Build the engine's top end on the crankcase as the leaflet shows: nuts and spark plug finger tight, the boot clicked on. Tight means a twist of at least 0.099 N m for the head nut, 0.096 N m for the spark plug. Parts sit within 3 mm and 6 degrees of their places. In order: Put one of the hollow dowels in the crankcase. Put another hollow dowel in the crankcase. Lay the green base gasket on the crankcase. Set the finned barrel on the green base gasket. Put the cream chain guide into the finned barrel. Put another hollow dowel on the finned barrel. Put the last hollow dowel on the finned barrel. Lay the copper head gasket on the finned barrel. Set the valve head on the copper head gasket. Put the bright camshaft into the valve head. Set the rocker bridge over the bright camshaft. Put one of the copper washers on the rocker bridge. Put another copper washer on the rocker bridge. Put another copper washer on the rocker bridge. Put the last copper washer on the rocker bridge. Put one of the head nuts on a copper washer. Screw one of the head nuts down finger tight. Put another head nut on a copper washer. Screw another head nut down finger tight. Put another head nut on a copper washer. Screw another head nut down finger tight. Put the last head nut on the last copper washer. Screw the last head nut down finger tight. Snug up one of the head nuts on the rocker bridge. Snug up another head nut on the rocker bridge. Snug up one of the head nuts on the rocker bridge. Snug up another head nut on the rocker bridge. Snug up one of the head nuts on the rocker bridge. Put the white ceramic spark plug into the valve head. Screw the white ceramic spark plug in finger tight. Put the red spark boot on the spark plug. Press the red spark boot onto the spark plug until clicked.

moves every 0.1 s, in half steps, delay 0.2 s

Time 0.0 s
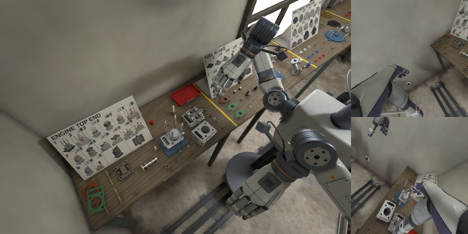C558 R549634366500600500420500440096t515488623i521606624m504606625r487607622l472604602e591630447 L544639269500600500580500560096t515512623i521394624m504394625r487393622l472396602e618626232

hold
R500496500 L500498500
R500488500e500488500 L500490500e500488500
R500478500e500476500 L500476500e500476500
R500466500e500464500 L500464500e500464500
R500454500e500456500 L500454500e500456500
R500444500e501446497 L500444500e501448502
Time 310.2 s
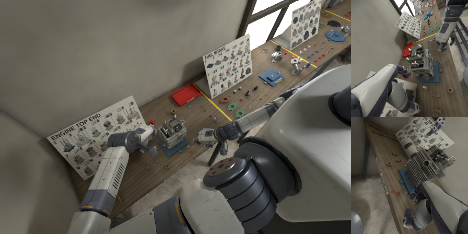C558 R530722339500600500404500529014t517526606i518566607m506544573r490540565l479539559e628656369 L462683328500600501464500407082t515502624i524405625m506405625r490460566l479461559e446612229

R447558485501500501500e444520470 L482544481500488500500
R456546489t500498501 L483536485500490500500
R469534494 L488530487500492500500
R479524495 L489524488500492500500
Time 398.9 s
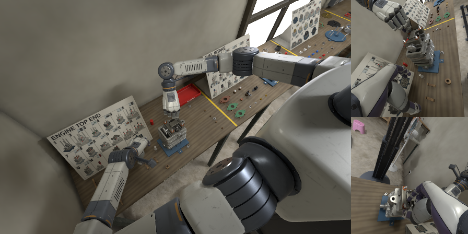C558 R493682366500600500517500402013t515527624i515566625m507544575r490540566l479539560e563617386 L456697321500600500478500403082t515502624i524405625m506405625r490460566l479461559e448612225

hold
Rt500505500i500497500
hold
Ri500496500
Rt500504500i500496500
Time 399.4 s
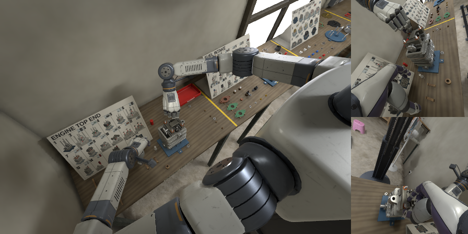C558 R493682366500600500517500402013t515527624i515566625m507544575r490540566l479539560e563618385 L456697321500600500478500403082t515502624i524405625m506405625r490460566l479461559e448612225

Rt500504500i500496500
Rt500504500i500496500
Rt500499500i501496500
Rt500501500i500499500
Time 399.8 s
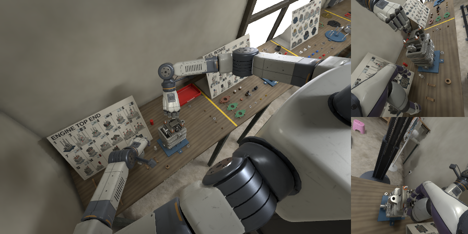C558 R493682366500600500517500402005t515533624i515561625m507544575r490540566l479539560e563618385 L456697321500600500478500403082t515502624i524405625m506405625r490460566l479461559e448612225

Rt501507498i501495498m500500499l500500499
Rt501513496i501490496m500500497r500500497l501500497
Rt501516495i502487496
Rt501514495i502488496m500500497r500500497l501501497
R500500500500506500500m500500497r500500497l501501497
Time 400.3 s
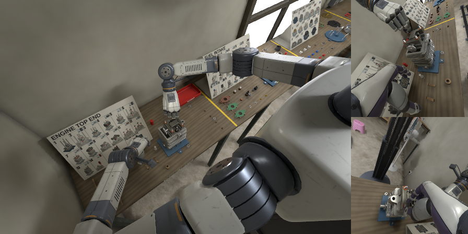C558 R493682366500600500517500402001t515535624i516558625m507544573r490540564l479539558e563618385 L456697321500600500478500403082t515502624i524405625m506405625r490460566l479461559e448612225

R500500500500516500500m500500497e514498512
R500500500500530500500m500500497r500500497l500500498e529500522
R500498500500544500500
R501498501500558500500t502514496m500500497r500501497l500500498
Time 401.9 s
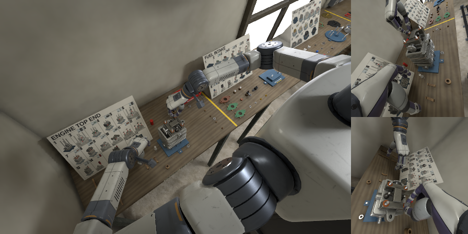C558 R493682366500600500401500485001t515536624i516558625m507545562r490543556l478542551e593621399 L456697321500600500478500403082t515502624i524405625m506405625r490460566l479461559e448612225

R497498500500590500500
R497500500501588499500
R497500500501588499500
R497500500501584499500e447536448
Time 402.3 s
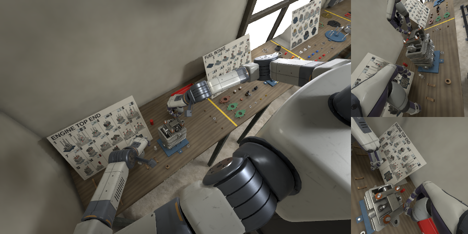C558 R493682366500600499409500542002t515535624i516558625m507545562r490543556l478542551e592632393 L456697321500600500478500403082t515502624i524405625m506405625r490460566l479461559e448612225

R497500500501574499500e450526454
R499498499501560499500t504514495i502489496e454518461
R499498499501546499500
R499498499501530499500
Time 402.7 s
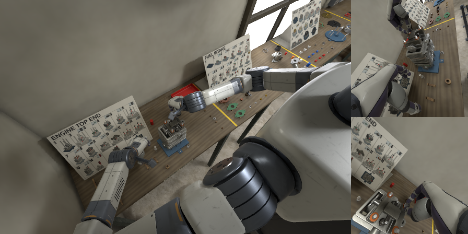C558 R493682366499600500442500581002t514535624i516557625m507545562r490543556l478542551e584639383 L456697321499600500478500403082t515502624i524405625m506405625r490460566l479461559e448612225

R497498500500516497500
hold
hold
Rt503512497i501491497
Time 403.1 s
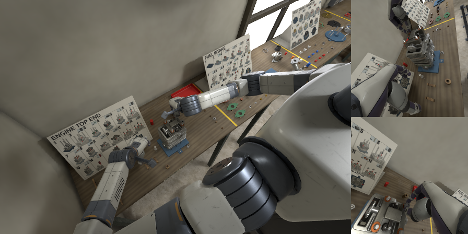C558 R493682366499600500457500590002t515535624i516558625m507545562r490543556l478542551e580642379 L456697321500600500478500403082t515502624i524405625m506405625r490460566l479461559e448612225

Rt501505499i500497499
Rt500499500i500501500
Rt500497500i500503500
R499500499t501496500i500505500
Rt501486499i499515500m500500502r500498503l500500502
R501502499500500500500t501487500m500498507r500498506l500499503
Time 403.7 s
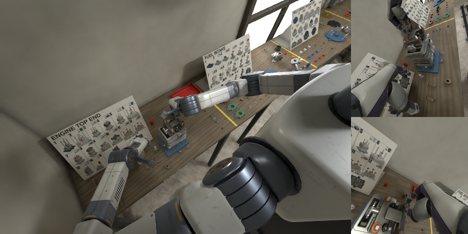C558 R493682366500600500458500591005t514532624i516559625m507545562r490543556l478542551e579641379 L456697321499600500478500403082t515502624i524405625m506405625r490460566l479461559e448612225

Rt500491500m499499506r500498506l500499503
Rm499500506r500500502l501498505
Rm500500506r500500502
R500500500500498500500r500500502l501499504
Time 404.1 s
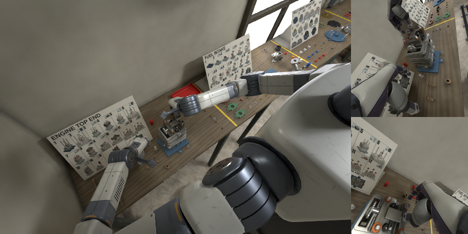C558 R493682366500600500458500591024t515520624i515573625m507544568r490540561l478541554e579641379 L456697321500600500478500403082t515502624i524405625m506405625r490460566l479461559e448612225

R500500500500482500500r500499503l500500502
R499500501500460500500r500500502
R500500503500432500500r500500502l500500501
R500500503500410500500e555460561
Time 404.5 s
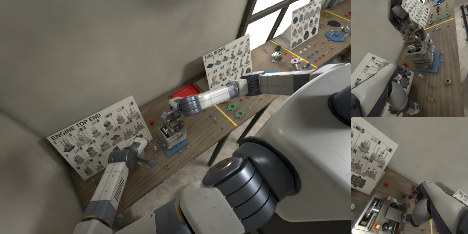C558 R493682366500600500454500589025t515519624i515574625m507544574r490540564l479539559e580641379 L456697321500600500478500403082t515502624i524405625m506405625r490460566l479461559e448612225

R501500501500396500500e558448566
R501498501500390500500e551438565
R501498499497390500500e537434556
R500496500497392500500e519428549
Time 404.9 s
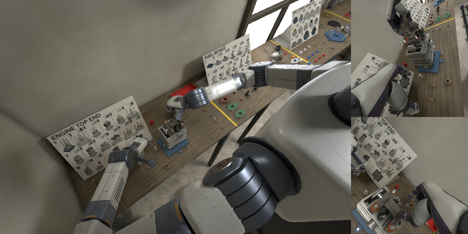C558 R493682366501600501416500554025t515519624i515574625m507544574r490540566l479539560e589635389 L456697321500600500478500403082t515502624i524405625m506405625r490460566l479461559e448612225

R499496501499400501500e501430538
R499496501499408501500e488440525
R500498503499420501500
R499498501497432503500
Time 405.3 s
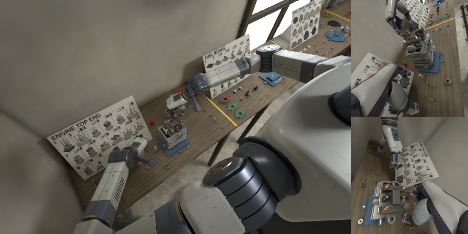C558 R493682366501600501400501494025t515519624i515574625m507544574r490540566l479539560e593622398 L456697321499600500478500403082t515502624i524405625m506405625r490460566l479461559e448612225

R501500501497448500500
R504498502497470500500
R510500504500488500500
R513502507
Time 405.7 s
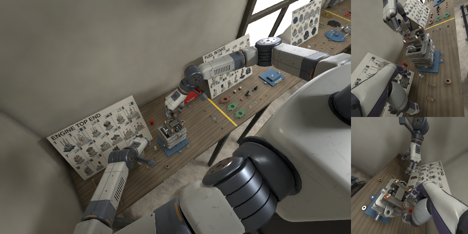C558 R493682366500600500417500444025t515519624i515574625m507544574r490540566l479539560e589617400 L456697321500600500478500403082t515502624i524405625m506405625r490460566l479461559e448612225

R511502509
hold
hold
hold
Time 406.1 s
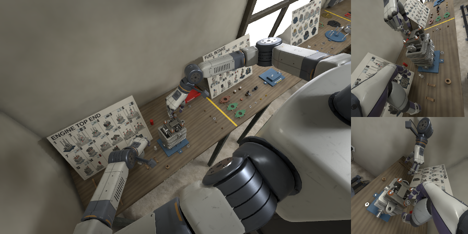C558 R495682367500600500420500440025t515519624i515574625m507544574r490540566l479539560e591617400 L456697321500600500478500403082t515502624i524405625m506405625r490460566l479461559e448612225

R500500503
R504500507
R505500514
R505502520
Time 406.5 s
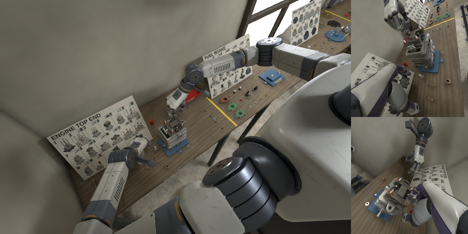C558 R495682368500600500420500440025t515519624i515574625m507544574r490540566l479539560e591617400 L456697321500600500478500403082t515502624i524405625m506405625r490460566l479461559e448612225

R504502521
R505504517i500499501
R508502514
R512502513
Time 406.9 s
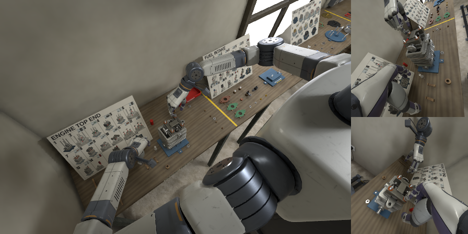C558 R496682371500600500420500440026t515519624i515576625m507544574r490540566l479539560e592617400 L456697321500600500478500403082t515502624i524405625m506405625r490460566l479461559e448612225

R515500507
R517500503
R517500498
R516500493i501499499
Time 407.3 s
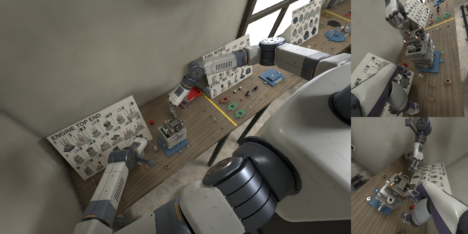C558 R497683373500600500420500440025t515519624i515574626m507544574r490540566l479539560e594617401 L456697321500600500478500403082t515502624i524405625m506405625r490460566l479461559e448612225

R514500486
R512498483
R509500480i500503500
R503500480i500504501e497494503
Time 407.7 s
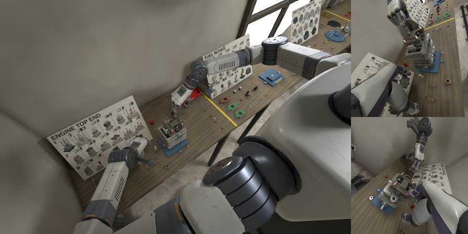C558 R501682373500600500420500440024t515519624i515572625m507544574r490540566l479539560e597617402 L456697321500600500478500403082t515502624i524405625m506405625r490460566l479461559e448612225

R498502483i500504501
R492500486
R489500486
R486498488i499504500
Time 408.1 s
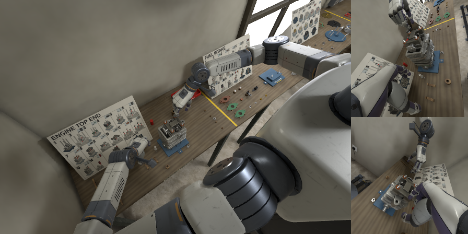C558 R502682369500600500420500440024t515519624i516573625m507544574r490540566l479539560e597616402 L456697321500600500478500403082t515502624i524405625m506405625r490460566l479461559e448612225

R485500493
R483500497i499499500
R483500500
R484500504i500498500
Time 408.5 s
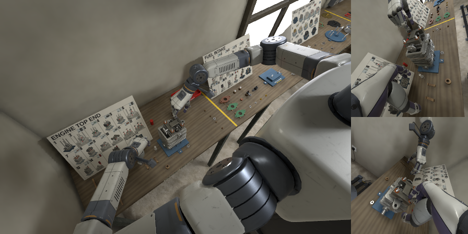C558 R500682367500600500420500440026t515519624i515576625m507544574r490540566l479539560e595617401 L456697321500600500478500403082t515502624i524405625m506405625r490460566l479461559e448612225

R486500511
R488500517
R493500518
R495500518
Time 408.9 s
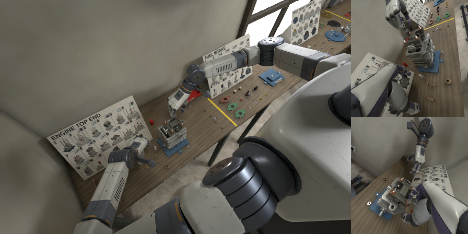C558 R497682368500600500420500440025t515519624i515575626m507544574r490540566l479539560e592617401 L456697321499600500478500403082t515502624i524405625m506405625r490460566l479461559e448612225

R501500516
R505502517
R510502516
R512502513
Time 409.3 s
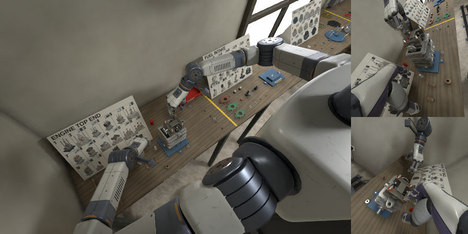C558 R495682371500600500420500440025t515519624i515575625m507544574r490540566l479539560e592617400 L456697321500600500478500403082t515502624i524405625m506405625r490460566l479461559e448612225

R515500507
R518500505
R518500499
R517500492
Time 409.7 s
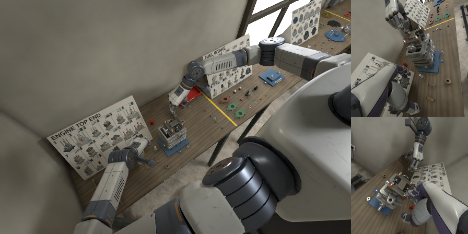C558 R498683373500600500420500440025t515519624i515575625m507544574r490540566l479539560e594617401 L456697321500600500478500403082t515502624i524405625m506405625r490460566l479461559e448612225

R514502486
R512502483
R506502480
R503502480i500503500
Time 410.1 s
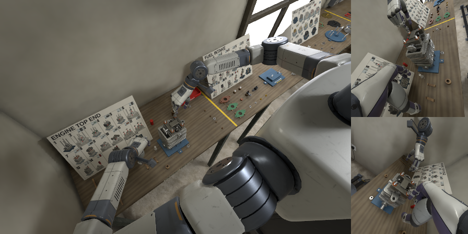C558 R501682373500600500420500440024t515519624i515573625m507544574r490540566l479539560e597617402 L456697321500600500478500403082t515502624i524405625m506405625r490460566l479461559e448612225

R498502480
R493502481i500505500e489496500
R489502486i500504501
R486500488i500504501
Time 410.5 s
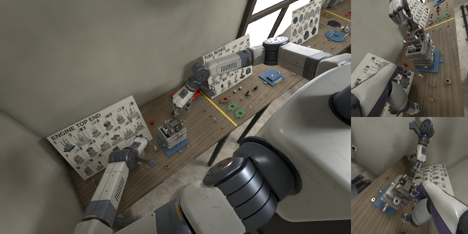C558 R502683370500600500420500440024t515519624i515572625m507544574r490540566l479539560e598618402 L456697321499600500478500403082t515502624i524405625m506405625r490460566l479461559e448612225

R485500493
R483500497
R482500501i499499499
R483500502i499498499
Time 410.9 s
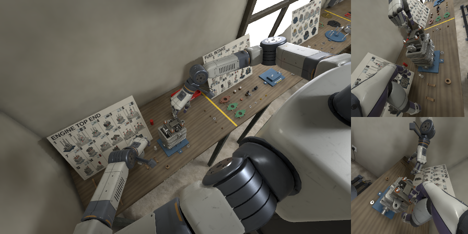C558 R500683367500600500420500440026t515519624i515577626m507544574r490540566l479539560e595617401 L456697321500600500478500403082t515502624i524405625m506405625r490460566l479461559e448612225

R484500504i500498500
R486500503
R486498497
R489498494
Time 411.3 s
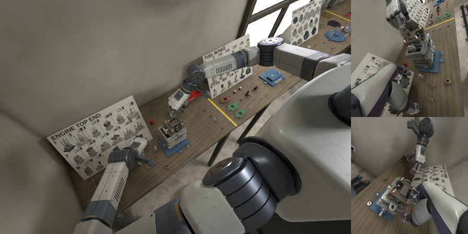C558 R497683367500600500420500440026t515519624i515575625m507544574r490540566l479539560e592618400 L456697321500600500478500403082t515502624i524405625m506405625r490460566l479461559e448612225

R489498494
R490500496
R493500496
hold
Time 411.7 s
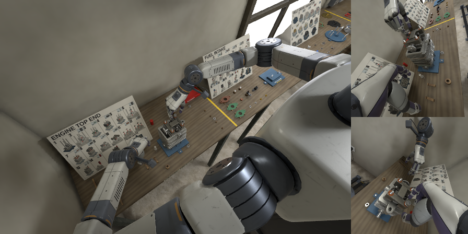C558 R494683367500600500420500440025t515519624i515575626m507544574r490540566l479539560e590618400 L456697321500600500478500403082t515502624i524405625m506405625r490460566l479461559e448612225

hold
hold
R500500500t500505500i500494500
R497498500
Ri500494500
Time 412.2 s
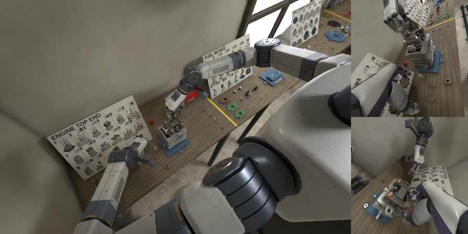C558 R493683366500600500420500440025t515519624i515574626m507544574r490540566l479539560e589618399 L456697321500600500478500403082t515502624i524405625m506405625r490460566l479461559e448612225

Rt500504500i500496500
R500500500t500504500
Ri500495499
Rt501508498i501490497m500500498r500500498l500500498
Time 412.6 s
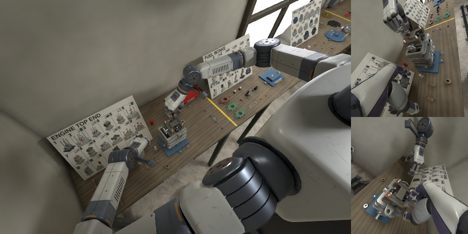C558 R493682366500600500420500440016t515525624i515567626m507544574r490540566l479539560e589618399 L456697321500600500478500403082t515502624i524405625m506405625r490460566l479461559e448612225

Rt500504500i500494500m499500501r499500500l500499500
Ri500498501r500500501
Rt500501501i500499501l500500501
Rt500503500i501495500
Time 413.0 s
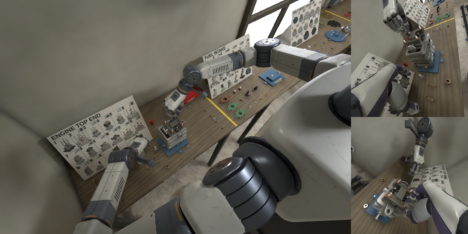C558 R493682366500600500420500440006t515531624i516560625m506543574r490540565l479539559e589618399 L456697321500600500478500403082t515502624i524405625m506405625r490460566l479461559e448612225

Rt500504500
Rt500505500i499500500
Rt500501500i500497499
Rt500507498i501491497m500500498r500500499l501500499
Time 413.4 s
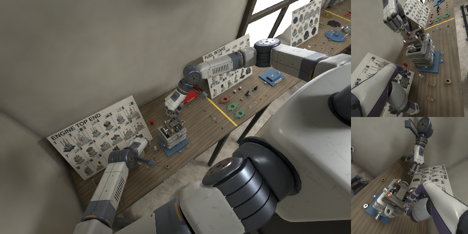C558 R493682366500600500420500440003t515533624i516558626m506544575r490540566l478539560e589618399 L456697321500600500478500403082t515502624i524405625m506405625r490460566l479461559e448612225

Rt501513495i503484494m501500497r500500497l501500497
Rt501516494i503481493
R500500500500510500500i503482493m500500497r500500497l501500497
R501500501500530500500m500500497r500500497l501500497
R503500500500552500500t501516494m500500497r500500497
R503500500500570500500m500500497r500500497l500500498e524518499
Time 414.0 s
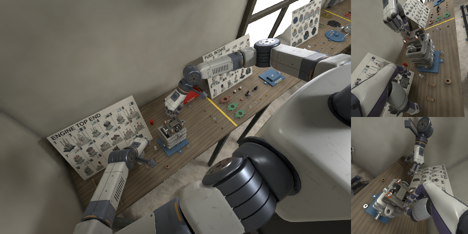C558 R493683366500600500419500441001t515534624i516556625m507544572r490540563l479539557e589618399 L456697321500600500478500403082t515502624i524405625m506405625r490460566l479461559e448612225

R503502500500580500500m500500497r500500497l500500498e523538489
R501500501500592500500
R500500500500604500500t504516495m500500497r499501498l500501498
R501500499500610500500
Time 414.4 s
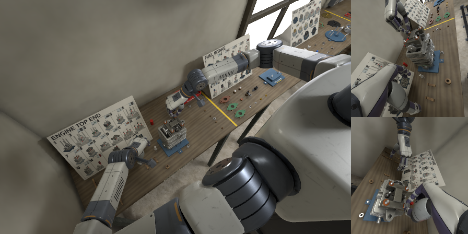C558 R493683366500600500404500471001t514534624i516557625m506544568r491540560l479539554e593620399 L456697321500600500478500403082t515502624i524405625m506405625r490460566l479461559e448612225

R501500499501612501500
R501500499503612500500m500501497r500501499l500501499e446558438
R500500497501610499500e434546433
R500500497501594499500e436534439
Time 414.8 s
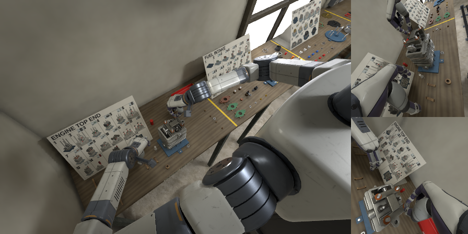C558 R493683366500600499411500545001t514534624i516557625m507544565r490541558l479540552e591633391 L456697321500600500478500403082t515502624i524405625m506405625r490460566l479461559e448612225

R500500497501572499500r500501499l500501500e449526449
R501500499501542499500
hold
hold
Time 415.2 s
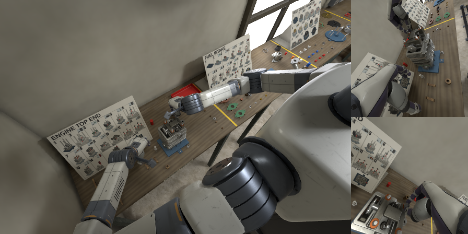C558 R493683366499600500453500588002t514534624i516556625m507545563r490541557l478541551e581641380 L456697321500600500478500403082t515502624i524405625m506405625r490460566l479461559e448612225

hold
hold
hold
R499498496
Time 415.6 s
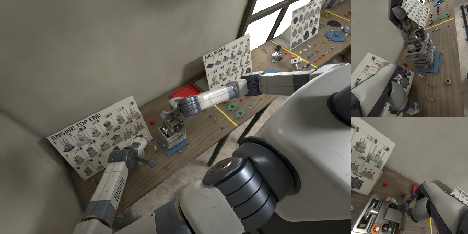C558 R493682366500600500460500592002t514534624i516556625m507545563r490542556l478542551e579641379 L456697321500600500478500403082t515502624i524405625m506405625r490460566l479461559e448612225

hold
hold
Rt505516494r500501499
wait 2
Rt502509498i501490497
Rt500501500i500499500
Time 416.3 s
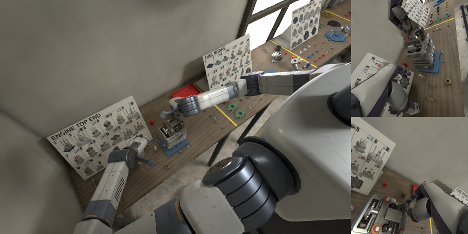C558 R493682366500600500460500592002t515535624i516557625m507545563r490543556l478542551e579641378 L456697321500600500478500403082t515502624i524405625m506405625r490460566l479461559e448612225

Rt500498500i500502500
R499500499t500496500i500503500
Rt500491500i499509499m500500502r500499502l500499501
Rt500493500i499509499m500499505r500499504l501498503
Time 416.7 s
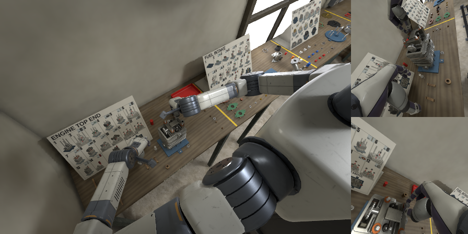C558 R493682366500600500460500592004t514533624i516559626m507545563r490543556l478542551e578641378 L456697321500600500478500403082t515502624i524405625m506405625r490460566l479461559e448612225

Rt500496500i499506499m500497506l501497504
Rt501500500m500499504r500499506l500499505
R501500501500492500500m500500502
R500498500500472500500m500500502r499500503l500500503
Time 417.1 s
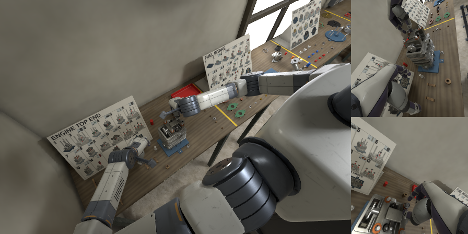C558 R493682366500600500460500592015t514526624i515568625m507544567r490542559l479540554e578641378 L456697321500600500478500403082t515502624i524405625m506405625r490460566l479461559e448612225

R500496500500446500500r500500502
R501494501500418500500m500500502r500500502l500500502e552464558
R501496501500398500500m500500502e562452568
R503498503500390500500m500500502e561442566
